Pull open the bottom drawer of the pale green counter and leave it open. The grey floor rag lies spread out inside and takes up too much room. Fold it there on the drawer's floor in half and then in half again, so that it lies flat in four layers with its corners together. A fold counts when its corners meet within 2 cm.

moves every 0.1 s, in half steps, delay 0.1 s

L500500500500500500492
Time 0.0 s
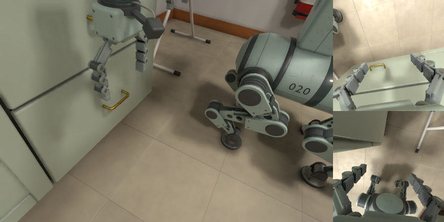C543 R517550445500600500547500588116e583494498 L485563337500600500453500412116e555492289

L503504503499504503500
L507510506495512509476
L510518508493522519500
L514526511489532525460
L516530515486538528462
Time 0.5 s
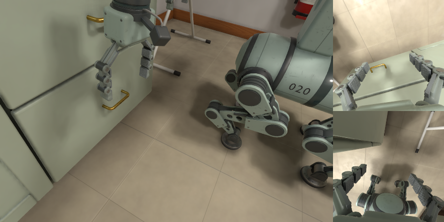C543 R517549445500600500547500588116e583494498 L487567338487599495440489421101e557488286

L515532519488540532460
L515532519488540532469
L514532522488540532466
L513530523487540530500
L510530522487540530484
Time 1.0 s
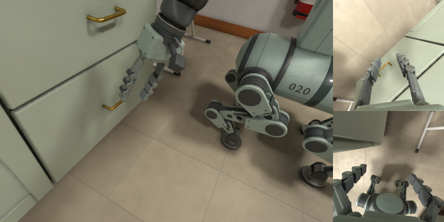C543 R517550445500600500547500588116e583494498 L491576344456590494423459451039e560484284

L507532525488540532500
L505534531486540533500
L503536531486540533500
L500538535486540533500
L498538538486540533500
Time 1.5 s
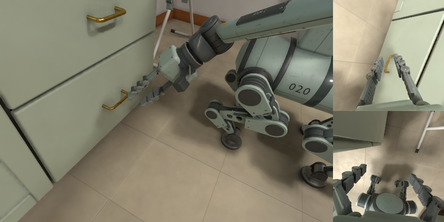C543 R517549445500600500547500588116e583494498 L492586353431572506428432487032e564495284

L494538540488540532500
L492536541487540530500
L491536539487538530500
L491530535490532526500
L494522525493522519500
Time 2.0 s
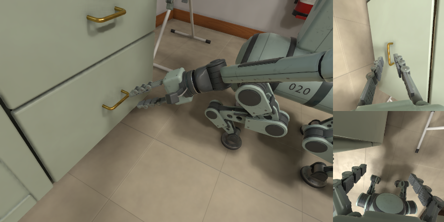C543 R517550445500600500547500588116e583494498 L491596363419553526450415518032e570511288

L495512513494512511500
L497504503497506503500
hold
hold
hold
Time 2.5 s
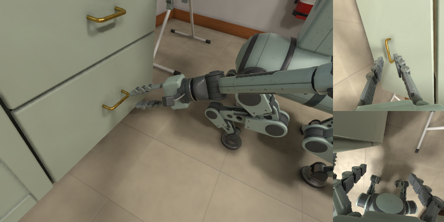C543 R517550445500600500547500588116e583494498 L490597365418550530456413523032e571513289

hold
hold
L498498501
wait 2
L497502499
L488508503
L477514508
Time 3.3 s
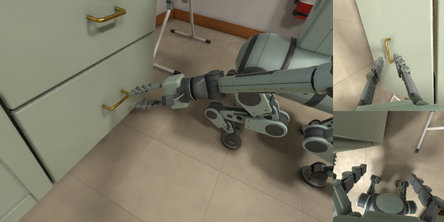C543 R517549445500600500547500588116e583494498 L489598365418550529456413523032e571514290

L468518512
L462522513
L460524514
L462524513
L467520510
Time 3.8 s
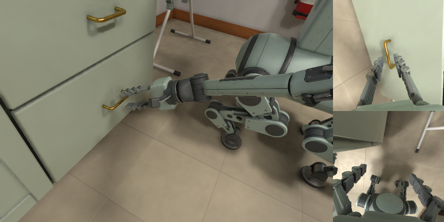C543 R517550445500600500547500588116e583494498 L480603368418550530456413523032e569520295

L475516509
L486508504
L496502500
hold
L500500500500500500468
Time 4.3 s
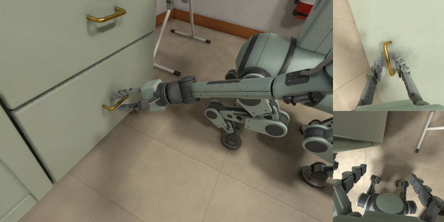C543 R517550445500600500547500588116e583494498 L475606370418550529456413523032e568524299

hold
hold
hold
hold
hold
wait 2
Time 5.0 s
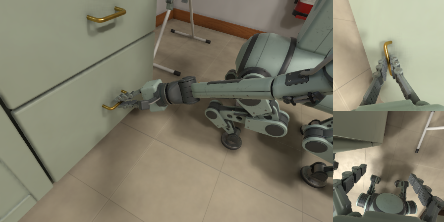C543 R517550445500600500547500588116e583494498 L475606370418550529456414523009e568524299

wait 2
L507498497
L520498491
L539498480
L559498471
L573498463
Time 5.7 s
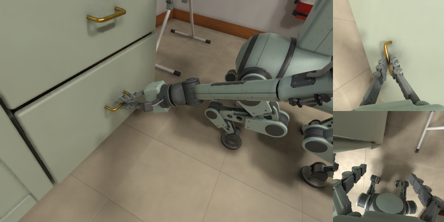C543 R517550445500600500547500588116e583494498 L480606367418549530456413523009e572522295

L580498459
L586498457
L590498455
L590498455
L590500455
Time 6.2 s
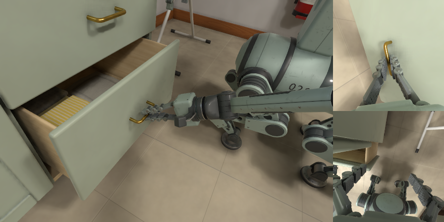C543 R517550445500600500547500588116e583494498 L503606355418549530456413523009e581512285

L588500456
L588500456
L582500459
L573498463
L558498472
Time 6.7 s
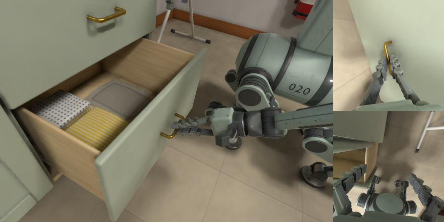C543 R517550445500600500547500588116e583494498 L526606343418549530456413523009e585504279

L542498481
L526498488
hold
L504498500
hold
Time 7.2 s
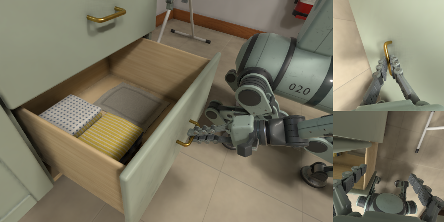C543 R517550445500600500547500588116e583494498 L534606339418550530455413523009e586502278

hold
L506498499
L510498498500500500523
hold
hold
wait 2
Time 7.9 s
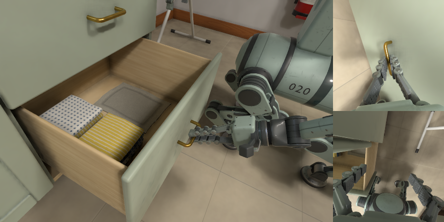C543 R517550445500600500547500588116e583494498 L535606339418550530456413523014e587502278

hold
hold
hold
L504500498
L517490494
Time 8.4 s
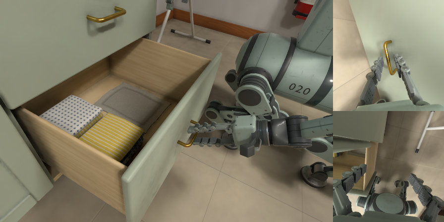C543 R517550445500600500547500588116e583494498 L535606339418550530456413523032e587502278

L533474490501498502500
L538450492503496507500
L537430499508492512503
L526412510513486518500
L515398518517482523500e498486496
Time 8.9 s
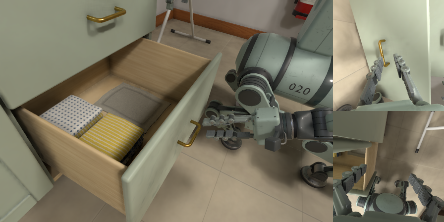C543 R517550445500600500547500588116e583494498 L544591338413542527461409516032e586494276

L507392521519480527500e495492498
L499392522519480527500e490500502
L479396522521480523500e486498504
L458404519526478519503e484494503
L432422515531480510500
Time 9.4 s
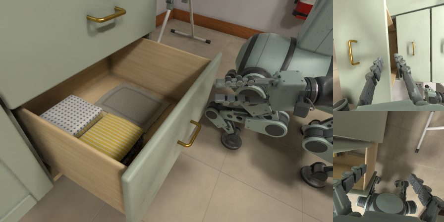C543 R517549445500600500547500588116e583494498 L541563344403519514480403491038e582492276

L414444513531484501500
L407466522531486495500
L410482538525490491500
L429504556503502481500
L449524571481514471503
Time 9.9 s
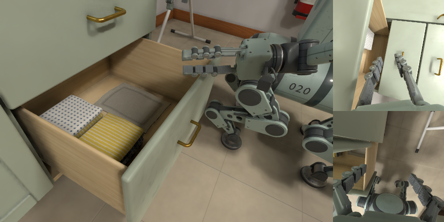C543 R517550445500600500547500588116e583494498 L518555352403524509474408470038e574490278

L467540583472520467500
L476548592471522465505
L479552595471522465500
L480554592472524467500
L481558579473524464500
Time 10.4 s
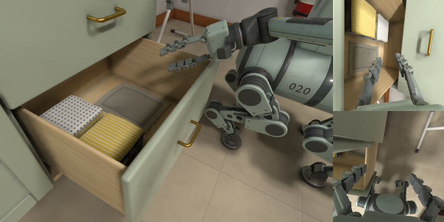C543 R517549445500600500547500588116e583494498 L510567376418555514444417501043e574510286

L481560561476522461500
L483556541479520459500
L486550526482518455500
L489546518486518454500
L489546514486516454500
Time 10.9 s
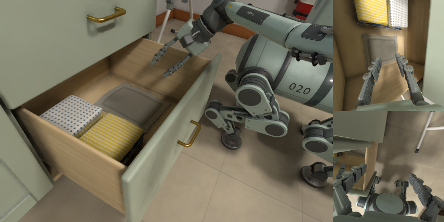C543 R517549445500600500547500588116e583494498 L505582387449585512419447527043e562518298

L486550508484514455500
L488552508484514455503
L487548506487514456500
L489544505487514457500
L492534506490510467500
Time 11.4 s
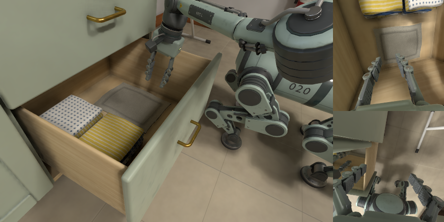C543 R517549445500600500547500588116e583494498 L501595388490599503410490543046e550523314

L495522504493508479500
L496510502496504491500
hold
hold
hold
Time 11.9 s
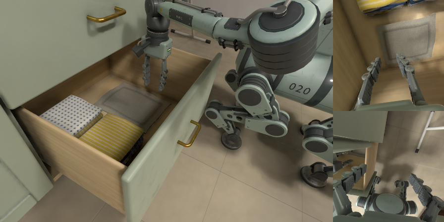C543 R517550445500600500547500588116e583494498 L501598389500600500412500547046e547525319

hold
hold
L501502497
hold
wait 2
L504520498
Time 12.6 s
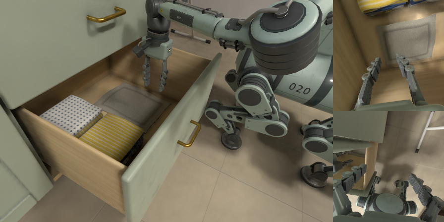C543 R517550445500600500547500588116e583494498 L501599389500600500411500546046e548525319

L506542499501500502504
L510566498502502504500
L512580497503502507506
L514586496505502506500
L511580495502502505500
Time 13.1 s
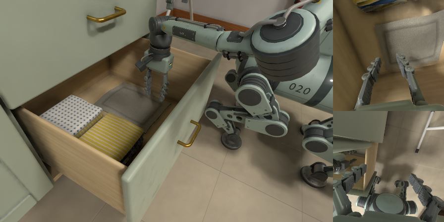C543 R517550445500600500547500588116e583494498 L503614388496600501412496547048e552530320

L507566497
L504554500
L500538500
L500526500
L500512500
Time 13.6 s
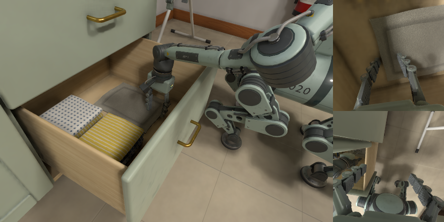C543 R517550445500600500547500588116e583494498 L504630388495600502412495548052e555534325

hold
hold
L500504500
L500506500502500499489
L496506502
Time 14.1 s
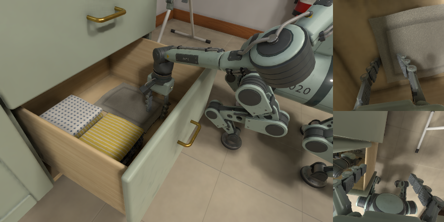C543 R517549445500600500547500588116e583494498 L504630388495600503412494548053e555535325

L493506503500500500478
L489506505
L489506505501500502468
L493508503
L496510502497500499490
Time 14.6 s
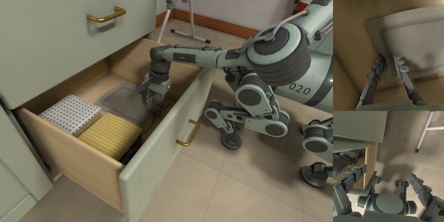C543 R517549445500600500547500588116e583494498 L501630389494600503412493548021e554535327

L496510502497500499490
L495510502499500498490
L495510502499500498492
L493510503499500498494
L496510502499500498495
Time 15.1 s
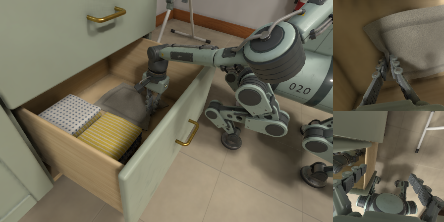C543 R517549445500600500547500588116e583494498 L499630390494600503413494548009e553535329

L500510500500500500495
hold
hold
L506510495
L512510492
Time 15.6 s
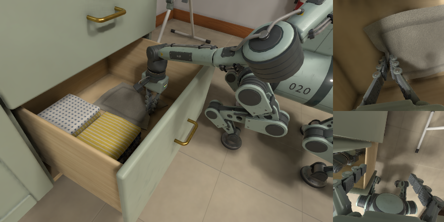C543 R517549445500600500547500588116e583494498 L499630391494600503413493548008e553535329

L516510491
L519508489497500497500
L517498490494500492500
L515482493494500487500
L510468493493500485500
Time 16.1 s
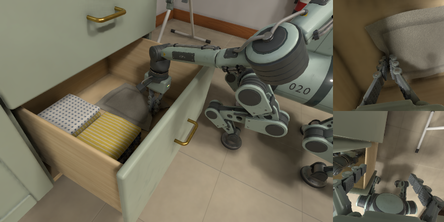C543 R517550445500600500547500588116e583494498 L503628389498600501412497548005e553534327

L508458494491500484500
L510452493491500484500
L513448494491500484500
L516448493492500486500
L516448493493500485500
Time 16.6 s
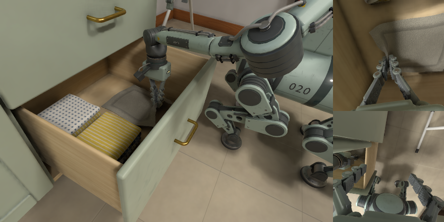C543 R517549445500600500547500588116e583494498 L506615387511599493413513548005e549530326

L514456492494500487500
L510468493495500489500
L505482498
hold
hold
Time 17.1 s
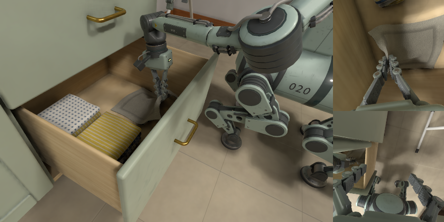C543 R517549445500600500547500588116e583494498 L508608386518598490414520547005e547528326

hold
hold
hold
L501502502
hold
hold
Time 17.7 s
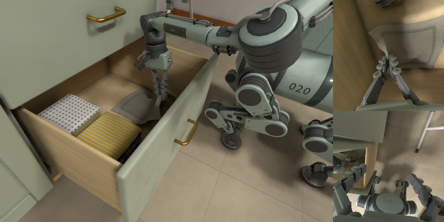C543 R517549445500600500547500588116e583494498 L508608386518598490414520547005e547528326

hold
hold
hold
hold
hold
L513496490499500498500
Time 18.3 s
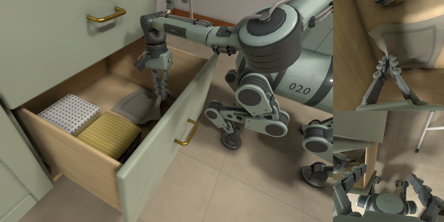C543 R517550445500600500547500588116e583494498 L508608386518598490414520547005e547528326

L527492477
L536488468499500498500
L540486467498500496500
L539480469
L534474474498500496500
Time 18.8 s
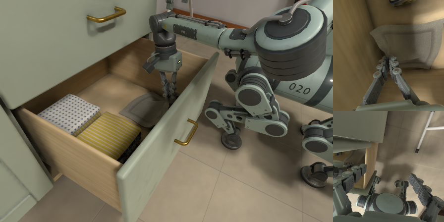C543 R517550445500600500547500588116e583494498 L518604378519598489415522547005e551525315

L526472480
L519476485498500496500
L512486492
hold
L500500500
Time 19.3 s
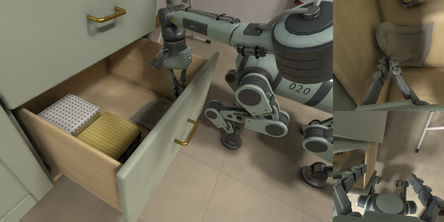C543 R517550445500600500547500588116e583494498 L522599375521597488415524547005e552522310

hold
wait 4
L502508504499504498500
L501518508499512498500
L499530513498520501500
L499536518501524502500
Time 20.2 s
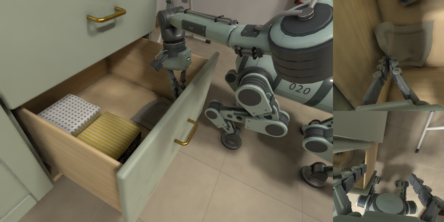C543 R517550445500600500547500588116e583494498 L522601376521597487417525550005e552523312

L499534518500524500500
L493528519500520500500
L487524519499512498500
L483520521496504495500
L479516521496500495500
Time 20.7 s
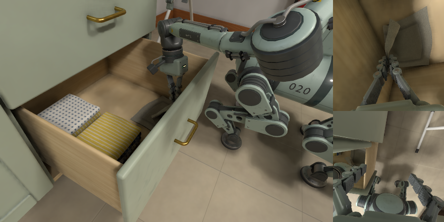C543 R517549445500600500547500588116e583494498 L520610381520596482428526564005e549529323

L481512517497500497500
L489506509
hold
L498500501
L500500500
